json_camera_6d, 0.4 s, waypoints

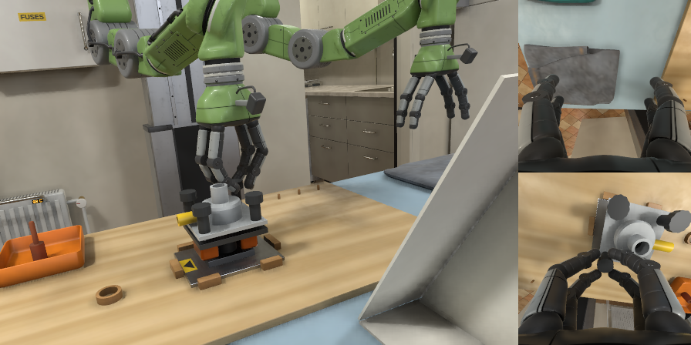R -38 13 609, 9 96 25, -80 22 -56, 10, tips 19 -13 146, 18 13 146, -18 13 147, -18 -13 147. L 375 -119 833, 9 96 25, -91 18 -38, 126, tips 18 74 147, 18 -74 147, -18 -74 147, -18 74 147. Base. Camera 280, -9 -96 -25
{"right": {"position": [-0.038, 0.013, 0.609], "rotation": [0.591, 0.154, -0.792, -0.802, 0.217, -0.557], "gripper": 0.010, "thumb": [0.019, -0.013, 0.146], "index": [0.018, 0.013, 0.146], "middle": [-0.018, 0.013, 0.147], "ring": [-0.018, -0.013, 0.147]}, "left": {"position": [0.375, -0.119, 0.833], "rotation": [0.408, 0.194, -0.892, -0.908, 0.182, -0.376], "gripper": 0.126, "thumb": [0.018, 0.074, 0.147], "index": [0.018, -0.074, 0.147], "middle": [-0.018, -0.074, 0.147], "ring": [-0.018, 0.074, 0.147]}, "base": [0.000, 0.000, 0.000]}

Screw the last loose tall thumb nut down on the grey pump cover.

{"right": {"position": [-0.038, 0.016, 0.609], "rotation": [0.860, 0.056, -0.508, -0.504, 0.259, -0.824], "gripper": 0.011, "thumb": [0.019, -0.014, 0.147], "index": [0.018, 0.013, 0.146], "middle": [-0.018, 0.013, 0.146], "ring": [-0.018, -0.013, 0.147]}, "left": {"position": [0.375, -0.119, 0.833], "rotation": [0.408, 0.195, -0.892, -0.908, 0.182, -0.376], "gripper": 0.126, "thumb": [0.018, 0.074, 0.147], "index": [0.018, -0.074, 0.147], "middle": [-0.018, -0.074, 0.147], "ring": [-0.018, 0.074, 0.147]}, "base": [0.000, 0.000, 0.000]}
